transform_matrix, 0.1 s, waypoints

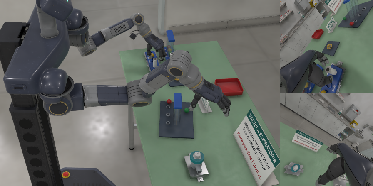R 620 -253 1226, 0 0 -100, 100 0 0, 96, tips 15 -12 123, 21 106 124, 4 106 125, -13 107 122, -28 104 102. L 445 487 894, 2 0 -100, -90 44 -2, 41, tips 15 -19 125, 24 -75 125, 6 -74 125, -10 -41 65, -21 -40 58. Base. Camera 409 -1283 2204, -2 75 -66, 100 2 0
right matrix: 0.000 1.000 0.002 0.620 1.000 0.000 0.002 -0.253 0.002 0.002 -1.000 1.226; gripper: 0.096; thumb: 0.015 -0.012 0.123; index: 0.021 0.106 0.124; middle: 0.004 0.106 0.125; ring: -0.013 0.107 0.122; little: -0.028 0.104 0.102
left matrix: -0.440 -0.898 0.021 0.445 -0.898 0.440 -0.004 0.487 -0.006 -0.020 -1.000 0.894; gripper: 0.041; thumb: 0.015 -0.019 0.125; index: 0.024 -0.075 0.125; middle: 0.006 -0.074 0.125; ring: -0.010 -0.041 0.065; little: -0.021 -0.040 0.058
base: 0.000 0.000 0.000

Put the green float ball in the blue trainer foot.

right matrix: 0.000 1.000 -0.001 0.619 1.000 0.000 -0.001 -0.254 -0.001 -0.001 -1.000 1.226
left matrix: -0.435 -0.900 0.021 0.450 -0.900 0.435 -0.004 0.471 -0.006 -0.020 -1.000 0.932; index: 0.025 -0.076 0.126; ring: -0.010 -0.040 0.066; little: -0.021 -0.040 0.060
